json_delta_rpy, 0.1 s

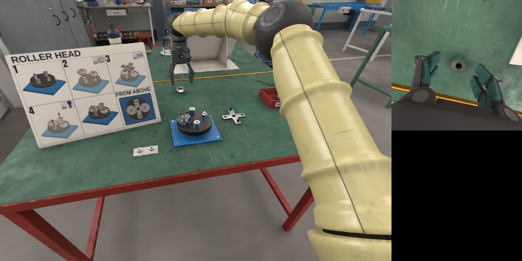R 974 -62 891, -1 -1 -100, -7 100 0, 77. Camera 136 -11 1264, 76 -11 -64, -14 -99 0

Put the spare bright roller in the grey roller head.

{"arm": {"position": {"x": 0.2, "y": 0.3, "z": 0.3}, "rotation": {"roll": 0.2, "pitch": -0.1, "yaw": 0.0}, "grip": 0.72}}
